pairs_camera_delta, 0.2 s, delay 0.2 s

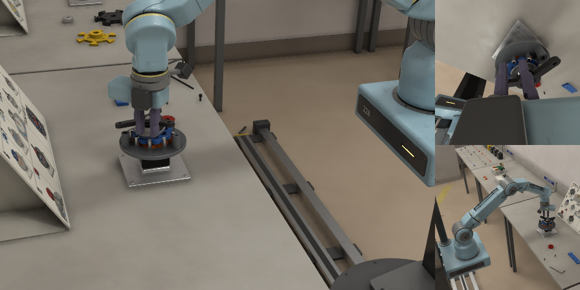R -119 -28 1311, -2 87 49, -91 -21 34, 18. Base. Camera 743, 2 -87 -49

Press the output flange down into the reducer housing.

position x=-1 y=+8 z=+6 | base forward=+0 left=+0 turn_left=+0.0
